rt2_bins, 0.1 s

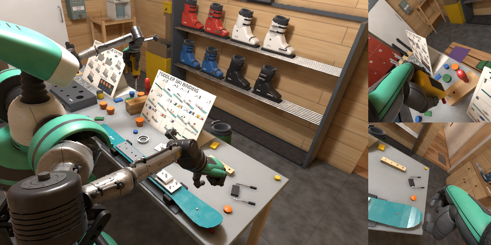R 337 -427 220, 2 0 -100, 96 -27 2, 6, tips 17 32 107, 18 63 108, 6 44 74, -10 40 66, -21 39 59. L 633 347 299, 0 1 -100, -30 -95 -1, 36, tips 15 -22 124, 21 -73 126, 4 -73 126, -12 -66 122, -28 -68 109. Base. Camera -129 -749 817, 61 57 -55, 70 -71 5

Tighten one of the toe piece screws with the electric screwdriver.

0 120 117 129 128 128 123 240 128 128 128 128 128 128 128 128 128 128 128 128 128 128 128 123 116 128 128 128 113 200 128 128 128 128 128 128 128 128 128 128 128 128 128 128 128 128 128 128
